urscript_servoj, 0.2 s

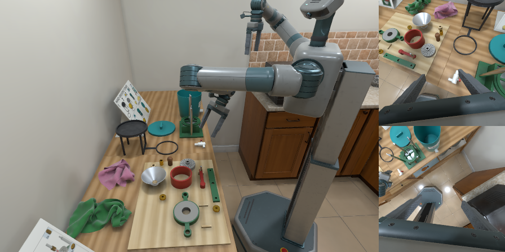R joints 121 56 -79 126 -53 107 -91, 395 -274 515, 0 0 -100, -19 -98 0, 128. L joints 92 22 -118 126 -112 97 -11, 486 182 145, 25 44 -87, 87 -49 0, 106. Torso joints 848. Base. Camera 93 1114 771, 41 -76 -51, -88 -47 -1
servoj([2.1114, 0.9718, -1.3847, 2.1980, -0.9324, 1.8732, -1.5970]) # right
rq_move(0) # right
servoj([1.5998, 0.3815, -2.0643, 2.2056, -1.9619, 1.6857, -0.1895]) # left
rq_move(44) # left
set_torso([0.848])
set_base([0.000, 0.000, 0.0000])

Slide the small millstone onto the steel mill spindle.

servoj([1.5815, 0.5200, -2.1443, 2.3308, -2.0742, 1.6825, -0.1697]) # left
set_base([0.000, 0.000, -0.0003])
